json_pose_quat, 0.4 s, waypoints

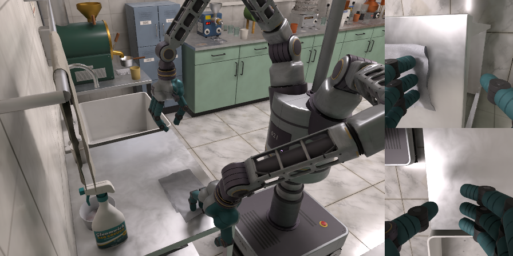R 638 -262 1016, 0 0 -100, 100 0 0, 40, tips 0 -35 232, 37 33 234, 0 33 234, -37 33 235. L 682 253 867, -1 -40 -92, 0 92 -40, 119, tips 0 75 232, 37 -73 235, 0 -72 235, -37 -72 234. Camera 1034 856 1695, -36 -78 -52, -91 42 0
{"right": {"position": [0.638, -0.262, 1.016], "rotation": [0.000, -0.707, -0.707, 0.002], "gripper": 0.040, "thumb": [0.000, -0.035, 0.232], "index": [0.037, 0.033, 0.234], "middle": [0.000, 0.033, 0.234], "ring": [-0.037, 0.033, 0.235]}, "left": {"position": [0.682, 0.253, 0.867], "rotation": [0.003, -0.001, -0.979, 0.204], "gripper": 0.119, "thumb": [0.000, 0.075, 0.232], "index": [0.037, -0.073, 0.235], "middle": [0.000, -0.072, 0.235], "ring": [-0.037, -0.072, 0.234]}}

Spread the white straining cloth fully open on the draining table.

{"right": {"position": [0.637, -0.262, 1.016], "gripper": 0.041, "thumb": [0.000, -0.036, 0.231], "middle": [0.000, 0.032, 0.234], "ring": [-0.037, 0.033, 0.234]}, "left": {"position": [0.683, 0.253, 0.857], "rotation": [0.001, -0.001, -0.979, 0.203], "gripper": 0.120, "thumb": [0.000, 0.076, 0.232], "index": [0.037, -0.072, 0.235], "middle": [0.000, -0.073, 0.235]}}
